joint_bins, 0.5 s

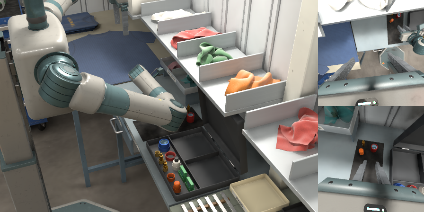R joints 58 1 -93 97 25 -95 95, 563 125 95, 53 -1 -85, -1 -100 1, 35. L joints 72 70 -47 125 101 -115 55, 439 408 417, 0 0 -100, 0 -100 0, 128. Torso joints 784. Base. Camera 7 -1286 1191, 28 77 -58, 94 -35 -2

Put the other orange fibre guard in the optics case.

128 111 131 80 128 155 111 69 128 128 128 128 128 128 129 255 128 128 128 128
